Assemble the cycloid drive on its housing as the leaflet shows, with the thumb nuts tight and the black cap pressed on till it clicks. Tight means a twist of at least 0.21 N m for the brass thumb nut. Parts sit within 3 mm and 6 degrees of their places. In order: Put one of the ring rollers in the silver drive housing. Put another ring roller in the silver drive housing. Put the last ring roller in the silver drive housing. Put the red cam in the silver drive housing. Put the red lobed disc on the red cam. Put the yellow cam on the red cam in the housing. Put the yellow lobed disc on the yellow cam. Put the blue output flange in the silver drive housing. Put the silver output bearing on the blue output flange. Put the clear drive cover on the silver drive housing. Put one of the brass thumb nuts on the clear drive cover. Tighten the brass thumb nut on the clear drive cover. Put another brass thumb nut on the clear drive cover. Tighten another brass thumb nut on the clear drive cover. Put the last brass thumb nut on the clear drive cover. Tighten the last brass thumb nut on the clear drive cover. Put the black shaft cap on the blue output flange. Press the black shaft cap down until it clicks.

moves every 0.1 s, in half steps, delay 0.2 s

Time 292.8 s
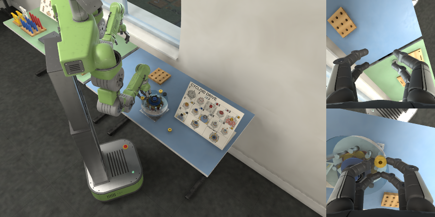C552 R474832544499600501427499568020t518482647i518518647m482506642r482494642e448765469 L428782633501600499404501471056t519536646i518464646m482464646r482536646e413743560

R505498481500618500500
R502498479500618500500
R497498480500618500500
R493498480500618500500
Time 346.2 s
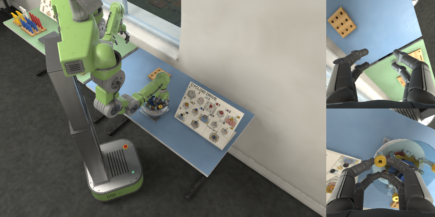C552 R505832526499600501417499555020t518482646i518518646m482506642r482494642e456763464 L428782633501600499404501471056t519536646i518464646m482464646r482536646e413743560

R506502479500616500500t500516493i500476489m500490495r500510495
R502502479500616500500t500515494i500477490r500509496
R496502481500618500500i500478490m500491496e495502492
R492500482500618500500i500478491r500508496
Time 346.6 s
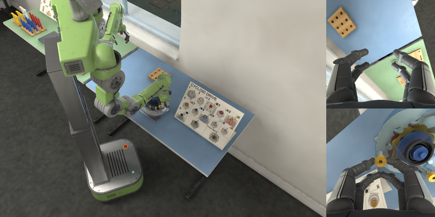C552 R509832522500600501487499599020t518482646i518518647m482506642r482494642e455766462 L428782633501600499404501471056t519536646i518464646m482464646r482536646e413743560

R489500483500616500500m500492496
R487500484500618500500
R484500487500610500500
R488500491500568500500
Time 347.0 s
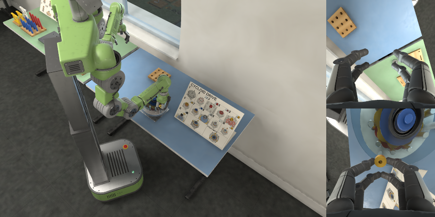C552 R508832516501600501575499566020t518482646i518518646m482506642r482494642e453767460 L428782633501600500404501471056t519536646i518464646m482464646r482536646e413743560

R493500495500526500500
hold
hold
R499498497500486500500t500511496i500483494m500494497r500506497
